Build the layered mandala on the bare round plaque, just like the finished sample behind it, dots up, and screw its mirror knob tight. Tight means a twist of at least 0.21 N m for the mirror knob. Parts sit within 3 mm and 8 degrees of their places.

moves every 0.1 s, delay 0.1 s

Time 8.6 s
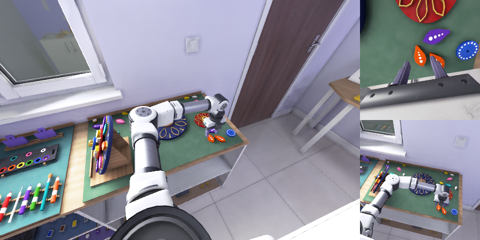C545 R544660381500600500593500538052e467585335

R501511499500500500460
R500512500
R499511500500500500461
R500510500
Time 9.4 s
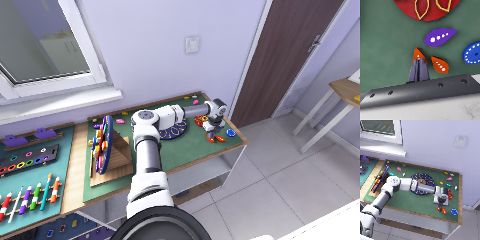C545 R544667380500600499593500537003e468589335

R498503499
R496503498
R494503498
R493503498
R493503498
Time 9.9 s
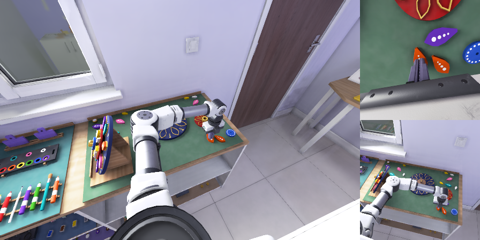C545 R543667380500600500593500537002e467589335

R494503497
hold
hold
hold
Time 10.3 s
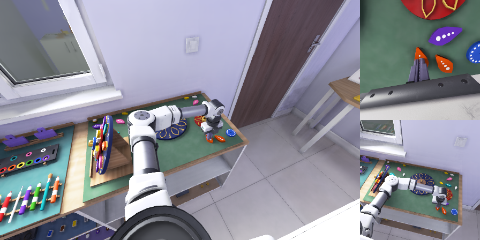C545 R541667379500600500593500537002e465589334

R499494500
R499485499500500500540
R501472499500498500540
R502469496500497500540
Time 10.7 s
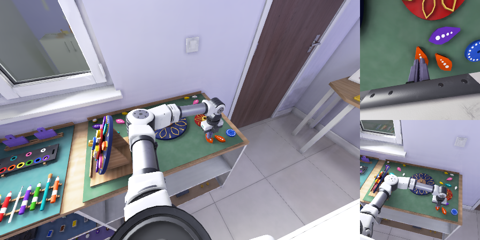C545 R541664379500600500593500537003e465587334

R503482496500497500540
R503502495500498500536
R502510497
R501508499
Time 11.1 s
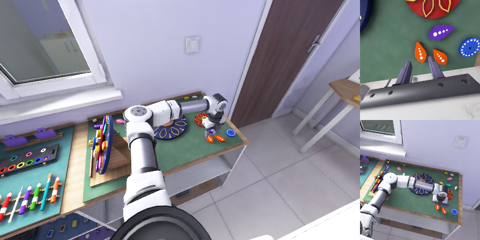C545 R542659377500600500591500541043e464584334

hold
hold
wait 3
R501504500500500500494e501505500
R503508501e503509500
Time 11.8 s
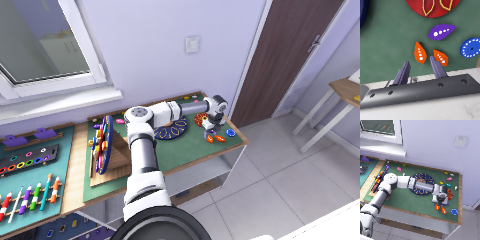C545 R542660377500600500591500541052e464585334

R503512501e503508500
R501514501500501500504e503508500
R499515500
R500514500500500500500
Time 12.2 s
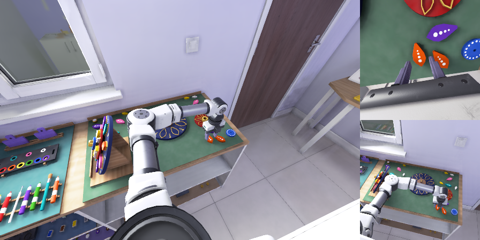C545 R543664377500600500592500540046e465588334

R500511500
R500507500
R500504500
hold
